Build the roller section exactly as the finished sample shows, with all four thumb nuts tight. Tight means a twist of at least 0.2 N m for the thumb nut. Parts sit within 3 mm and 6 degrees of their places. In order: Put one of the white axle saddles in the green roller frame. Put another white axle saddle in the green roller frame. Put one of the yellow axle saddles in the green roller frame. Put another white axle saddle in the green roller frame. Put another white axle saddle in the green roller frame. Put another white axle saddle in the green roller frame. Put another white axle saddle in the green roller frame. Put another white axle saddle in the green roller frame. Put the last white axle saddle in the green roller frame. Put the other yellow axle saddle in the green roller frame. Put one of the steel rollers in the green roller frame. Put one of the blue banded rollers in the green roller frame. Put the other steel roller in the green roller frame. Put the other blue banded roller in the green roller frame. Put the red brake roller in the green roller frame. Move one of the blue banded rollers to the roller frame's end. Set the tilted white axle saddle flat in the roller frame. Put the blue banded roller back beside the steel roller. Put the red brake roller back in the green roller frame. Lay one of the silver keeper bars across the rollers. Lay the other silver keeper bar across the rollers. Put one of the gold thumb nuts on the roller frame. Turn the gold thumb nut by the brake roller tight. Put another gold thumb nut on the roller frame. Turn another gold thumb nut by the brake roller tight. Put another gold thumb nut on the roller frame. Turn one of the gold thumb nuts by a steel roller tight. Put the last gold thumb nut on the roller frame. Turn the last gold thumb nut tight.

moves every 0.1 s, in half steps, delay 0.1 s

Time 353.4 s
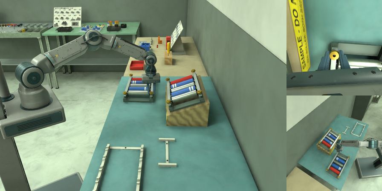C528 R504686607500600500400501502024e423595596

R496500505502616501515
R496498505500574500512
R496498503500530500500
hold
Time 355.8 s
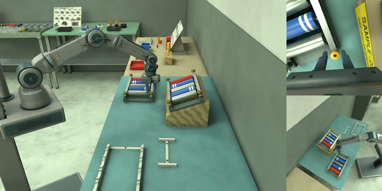C528 R504686608500600500598500478036e430587580

R500500500500386500464
R500500500500430500500
R498500499500474500500
hold
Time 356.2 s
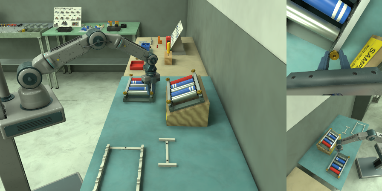C528 R504686608500600500586500550025e432587575

hold
hold
R497500501499550502500
R497500501499600502500e488504530
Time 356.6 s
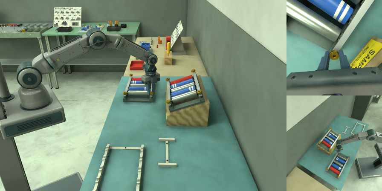C528 R504686608500600500587500549025e432587575

R498500499500622500500
R496500498500624500500
R496500498499624502500
R496498498499622502500
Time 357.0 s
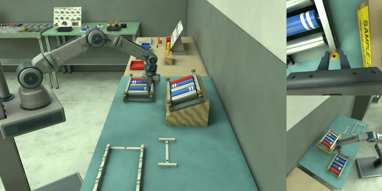C528 R504686608501600500593500464025e430588581

R496500500500622500500
R494500499500622500500
R494500499501624503500
R493500501501624503500
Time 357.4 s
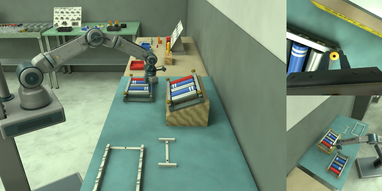C528 R505686607501600500531500405025e428589586

R493500501501622503500e485514531
R492500503502622501500
R492502503499622502500
R492502503499622502500
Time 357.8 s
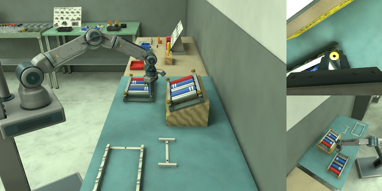C528 R504686607501600500444501417025e425591591

R494502504502624501500
R493500505502624501500
R493500505502622501500
R496500505502622501500
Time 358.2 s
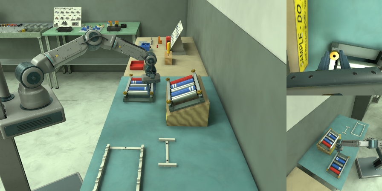C528 R504686607501600500400501492025e423594595

R496500505500622500500
R496500505500614500515
R496500505500574500511e493514514
R499500502500528500500
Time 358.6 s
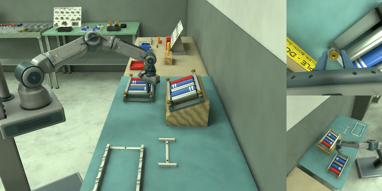C528 R503686608500600500427500568037e421597599

R501500498
R502498496500492500500
R499500497500450500500
R500500500500406500500
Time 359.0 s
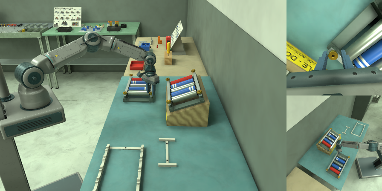C528 R503686608500600500426500567036e421598600

R500500500500384500500
R500500500500378500500e507486486
R500500500500378500500
R500500500500378500500
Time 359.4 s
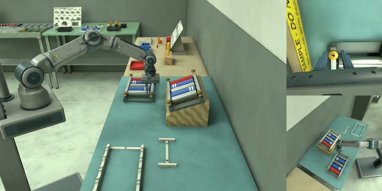C528 R503686607500600500401500489036e422595596

R500498500500378500500
R500498500500380500500
R499500502499380502500
R500500500500378500500e511492483
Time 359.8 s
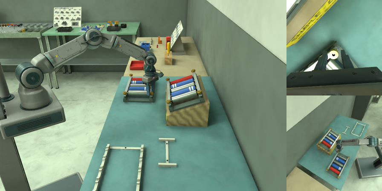C528 R503686607500600500447500415036e425591592

R500500500500378500500
R500500500500380500500
R500500500500380500500
R501498498500378500500
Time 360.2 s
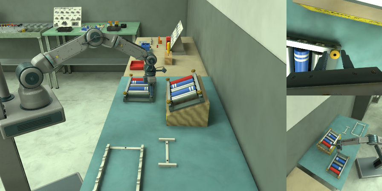C528 R504687607500600500533500406036e427590587

R500498500500378500500
R500498500500380500500
R500500500500380500500
R500500500500378500500
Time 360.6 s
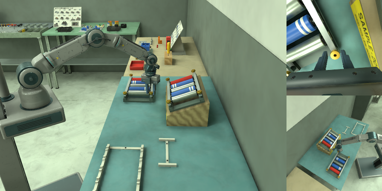C528 R504686607500600500594500467036e429588582

R500500500500378500500e510500480
R499498502500388500464
R499498502500430500500
R498498499500474500500
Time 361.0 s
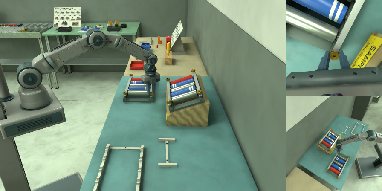C528 R504686608500600500588500548024e432587577

hold
R498498499500508500500
R498500499500550500500
R498500499500596500500
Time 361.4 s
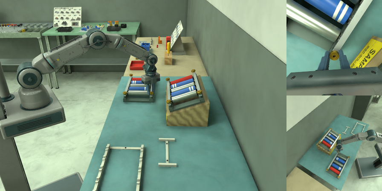C528 R504686608500600500589500547024e432587576

R498500499500618500500
R496500498499622502500
R496500498499624502500
R495502497499624502500
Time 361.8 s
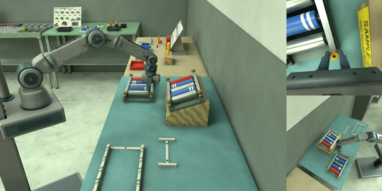C528 R504686608501600501594500465024e430588581

R493502496499622502500
R492502498499622502500
R492502498499624502500e485510531
R492502498501624503500e485512531
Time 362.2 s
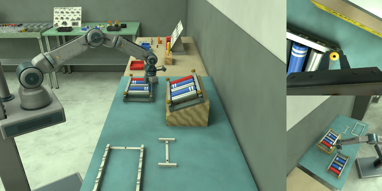C528 R505686607501600500531500405024e428589586

R493502501501624503500
R492500503501624503500
R492500503499622502500
R493500505499622502500
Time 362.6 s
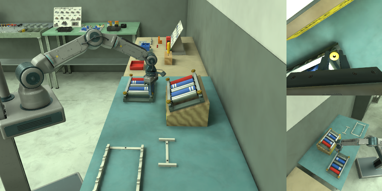C528 R504686607501600500444500417024e425592591

R493500505502624501500
R493500505502624501500
R495500506502622501500
R495500506502622501500
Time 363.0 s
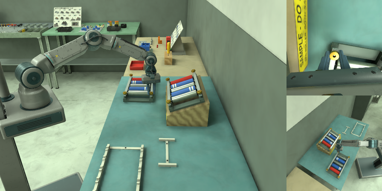C528 R504686607500600500400500492024e423594595

R496500507500622500500e489520523
R496502507500614500514e489522523
R496502507500574500512
R500500500
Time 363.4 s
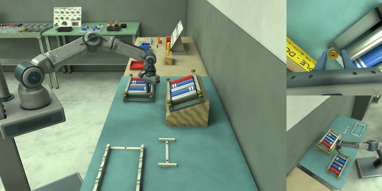C528 R503687608500600500427500568038e421598599

R503498495500506500500
R502500496
hold
hold
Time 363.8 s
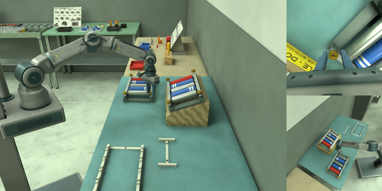C528 R504687608500600499431500572036e421598600

hold
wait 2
R500500500500450500500
R500500500500400500500
R500498500500380500500
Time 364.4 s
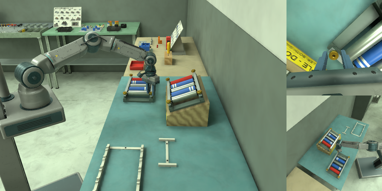C528 R504687608500600499422500562036e421598599

R500500500502378501500
R499500502502378501500
R500498500500378500500e504488487
R498498499500380500500
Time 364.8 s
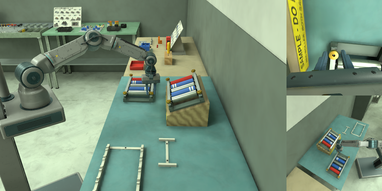C528 R504687608500600500403500478036e423594595

R499500502500380500500
R500500500500378500500
R501500498500378500500
R500498500500378500500
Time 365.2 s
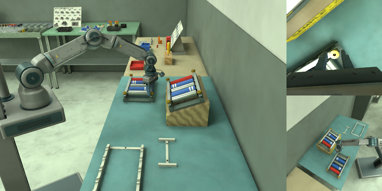C528 R503687608500600500457500410036e425592591

R502498501500380500500
R500498500500380500500
R498500499500378500500
R499500497500378500500e510494480
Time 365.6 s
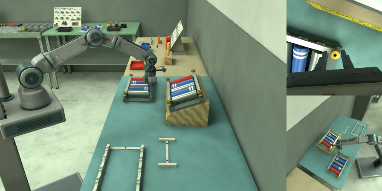C528 R504686608500600500543500410036e428589586

R500500500500380500500
R500500500500380500500
R500500500500378500500
R500500500500378500500
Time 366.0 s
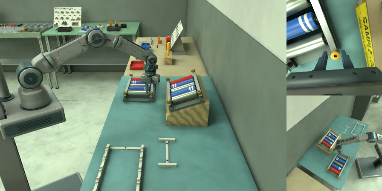C528 R504686608500600500598500478036e430588581

R500500500500388500464
R500500500500430500500
R500500500500474500500
hold
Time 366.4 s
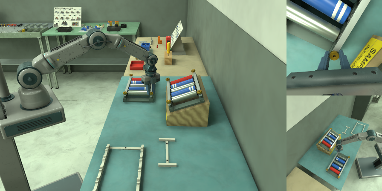C528 R504687608500600500586500550025e432588576

R498500499500508500500
R498500499500550500500
R498500499500596500500
R499500497500618500500
